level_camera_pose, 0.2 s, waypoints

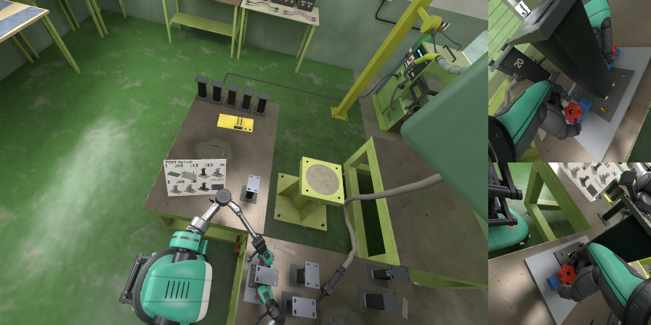R 287 1409 -23, 0 100 1, -36 0 93, 35, tips 15 12 125, 15 81 125, 6 44 74, -10 40 66, -22 40 59. L 321 1408 147, 0 100 0, -75 0 66, 34, tips 15 -13 124, 15 -80 125, 6 -44 74, -10 -40 66, -22 -40 59. Base. Camera 1475, 12 84 53, 99 -14 0
R572852244500600501464500593035t500500500i500500500m500500500r500500500l500500500 L580852287500600500425500566034t500500500i500500500m500500500r500500500l500500500 B500500500

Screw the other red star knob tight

R572852244500600500439500579035l501500500 L580852287500600500409500542034t500501500l501500500
